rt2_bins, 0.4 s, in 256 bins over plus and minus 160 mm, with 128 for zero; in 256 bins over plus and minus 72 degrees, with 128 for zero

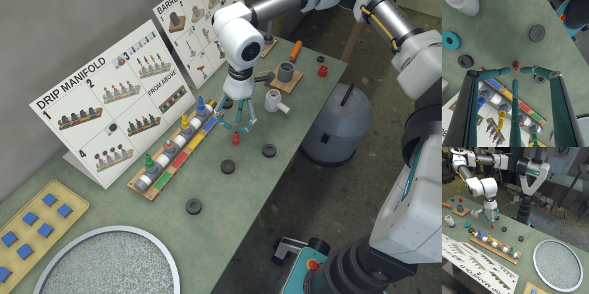R 489 -131 89, 0 0 -100, -25 97 0, 26, tips 0 -19 200, 17 10 199, -17 10 200. Base. Camera 224 403 827, 29 -49 -82, -85 -52 1

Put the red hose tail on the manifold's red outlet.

0 128 128 125 128 128 128 217 128 128 128 128 128 128 128 128 128 128 128 128
